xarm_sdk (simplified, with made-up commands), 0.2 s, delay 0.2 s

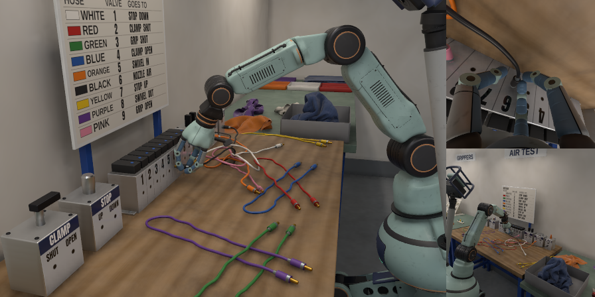R 612 162 49, 42 0 -91, 1 100 0, 22, tips 0 -34 146, 11 6 147, -8 7 147. Base. Camera 179 1203 461, 28 -91 -30, -96 -29 -1
arm.set_servo_cartesian([612.0, 162.3, 48.8, 179.9, 25.1, 179.5])
arm.set_gripper_position(131)
arm.move_thumb(0.0, -33.9, 146.4)
arm.move_index(10.8, 6.0, 146.9)
arm.move_middle(-7.8, 7.3, 147.5)
base.move(0.0, 0.0, 0.0)

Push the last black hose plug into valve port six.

arm.set_servo_cartesian([611.9, 162.1, 48.7, 179.9, 25.1, 179.5])
arm.set_gripper_position(124)
arm.move_thumb(0.0, -33.4, 146.4)
arm.move_index(10.6, 5.7, 146.9)
arm.move_middle(-10.2, -0.2, 145.0)
